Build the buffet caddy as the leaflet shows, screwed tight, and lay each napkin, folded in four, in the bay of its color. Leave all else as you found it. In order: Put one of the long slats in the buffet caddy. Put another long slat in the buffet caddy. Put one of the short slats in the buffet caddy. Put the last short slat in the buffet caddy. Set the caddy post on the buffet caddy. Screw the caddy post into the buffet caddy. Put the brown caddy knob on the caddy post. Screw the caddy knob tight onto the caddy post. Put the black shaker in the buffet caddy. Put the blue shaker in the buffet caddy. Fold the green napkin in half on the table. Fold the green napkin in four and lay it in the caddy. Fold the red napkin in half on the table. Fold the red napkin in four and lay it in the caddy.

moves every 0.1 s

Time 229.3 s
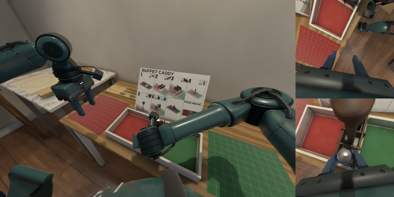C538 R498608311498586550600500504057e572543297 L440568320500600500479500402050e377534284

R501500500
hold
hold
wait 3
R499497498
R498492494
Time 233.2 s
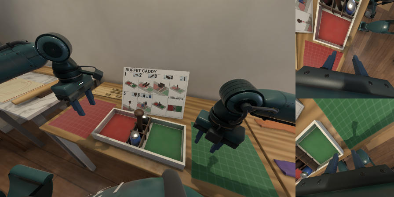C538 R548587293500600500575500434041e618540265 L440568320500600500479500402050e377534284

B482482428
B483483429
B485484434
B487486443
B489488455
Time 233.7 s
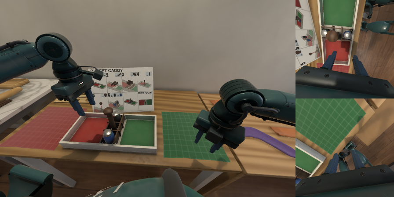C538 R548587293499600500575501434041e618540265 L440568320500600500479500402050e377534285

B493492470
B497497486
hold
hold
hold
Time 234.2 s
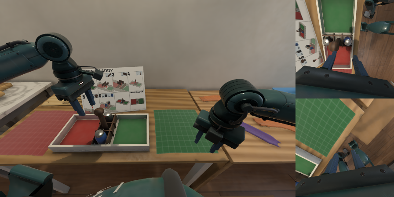C538 R548587293499600500575501434041e618540265 L440568320500600500479500402050e377534284

hold
hold
hold
R503500504500502500500 L507501502500499500503
R506500508500505500500 L516503505500499500497
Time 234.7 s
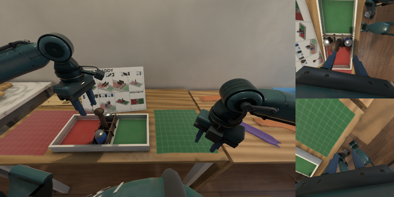C538 R549587295499600500574501433041e618540266 L442568320500600500480500402054e377533285

R511502516500509500500 L529506511500498500500
R515504522500512500500 L540509514500497500492
R518505526500514500500 L546512515500496500500
R518505526500514500500 L546515514500496500490
R517506526500514500500 L544517513500496500500e534498530
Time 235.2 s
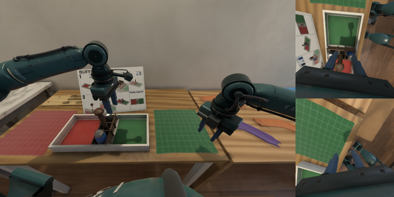C538 R558589306499600500557500418041e619542264 L463574327500600500486500401043e392532302

R517507525500514499500 L542518513500496499500e534499526
R516509525501514499500 L541518513500496499500e533502523
R515509525501514500500 L540520512500496500497e534505522
R515510525500514500500 L539521511501496500500e536506520
R516511525500514500500 L539523510501496499500e535507517
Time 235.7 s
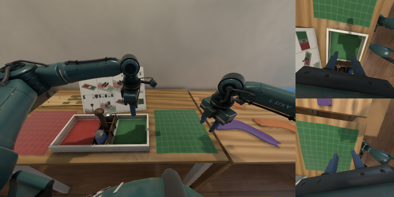C538 R566595320500600499533500406041e618544265 L485585333500600500493500400040e411533315

R515513525501514500500 L539525510500496499500
R515513526501513499500 L540526510
R516518527500512499500 L540529510500498500500
R517522529500511500500 L539532509501498500500
R516526528501510500500 L535535508501498500500
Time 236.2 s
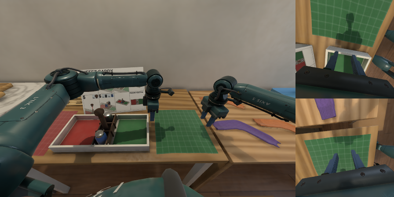C538 R575605334500600499511499401041e615547270 L506601338500600500498500400040e431541321

R514528524501509500500 L530535506501498499500
R509527517501508500500 L521534504500498499500e522515501
R505526509501506500500 L513532503
R502524504 L508530502
R501522503 L506528500
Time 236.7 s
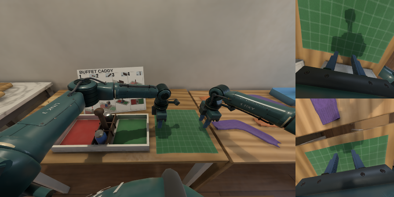C538 R579618341500600500500500400041e611553273 L515618340500600499500499400040e443549322

R501517501 L503521500
R501510500 L501513500
R500504500 L500506500
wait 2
R500500500
R500501500
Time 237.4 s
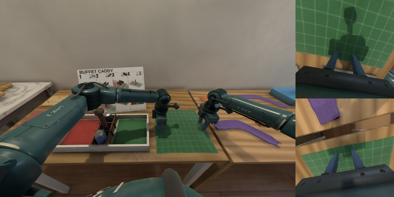C538 R579622341500600501500501400041e610555273 L516623340500600499500499400040e444553321

R500503500 L500502500
R499506500 L500505500
R499507500 L500507500
R499507500 L500506500
R500505500 L500505500
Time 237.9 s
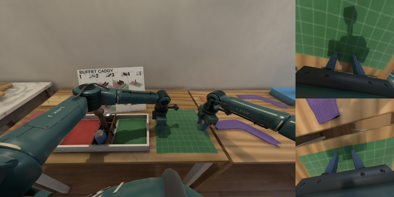C538 R579625341500600501500501400041e610557273 L516625340500600499500499400040e445554321

R500504500 L500504500
hold
hold
R500504500499500500493 L500504500500500500493
hold
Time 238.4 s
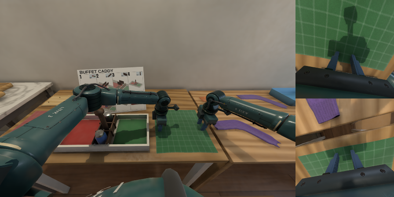C538 R579625341500600500501500400034e610557274 L516625340501600500500500400034e445554321

R500504499500500500500
hold
hold
R500504499500500500496 L499504501500499500496
hold
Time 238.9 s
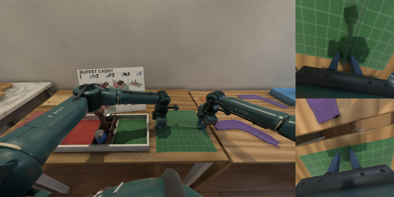C538 R579625341500600501501501400030e610557274 L516625340501600500501500400030e445554321

hold
hold
R501504500499500500495 L499503500500500500494
hold
hold
hold
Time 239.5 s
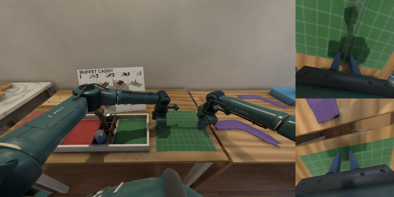C538 R579625341500600500501500400024e610557274 L516625340501600500501500400024e445554321

R501504500500501500495 L500503500500500501495
hold
hold
hold
R501504499500500500495 L500503501500500500495
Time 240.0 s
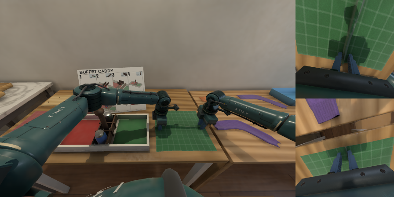C538 R579625341500600500500500400020e610557274 L516625340500600500501500400019e445554321

hold
hold
hold
R500504500499500500495 L500503500500500500495
hold
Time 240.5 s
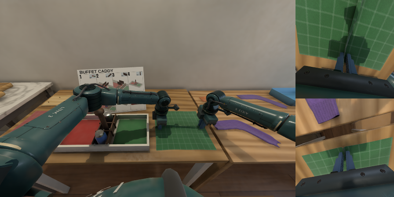C538 R579625341500600500500500400010e610557274 L516625340500600500501500400009e445554321

hold
hold
R501503500500500500497 L499503500499500500497
hold
R501503499500500500504 L499502500500500500504
hold
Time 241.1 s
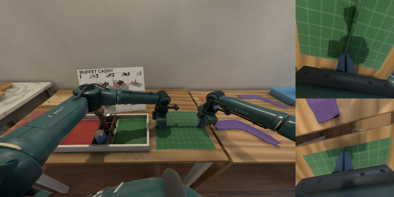C538 R579625341500600500500500400004e610557274 L516625340501600500501500400003e445554321

hold
hold
R501503500500500500495 L500502500499500500495
hold
hold
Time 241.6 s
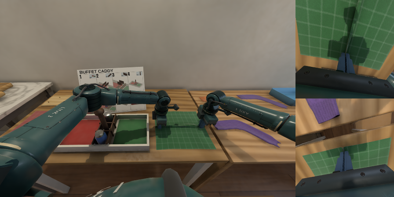C538 R579625341500600501500501400002e610557274 L516625340501600500501500400002e445554321

L499502500
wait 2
R501500500 L500499500
R501495500 L499494501
R500485500 L500485501
R499477500 L500478501
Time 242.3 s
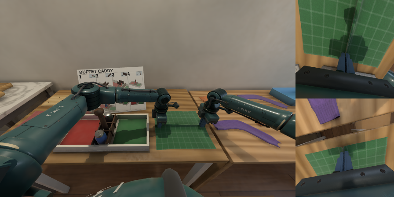C538 R579621341500600501500501400002e610556273 L516621340501600499501499400002e444553321

R500474502 L500475502e499484502
R500474503 L499475502
R500474503 L499475502
R500474502 L500475502
R501475503 L500475503
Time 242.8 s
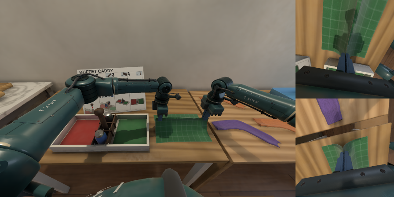C538 R579607342500600501500501400002e611550274 L516607341501600499501499400002e443545322

R501475504 L500475503
R500475505499500500500 L500475505
R499475505 L500476506
R499476506 L500475506
R500476506 L500477505
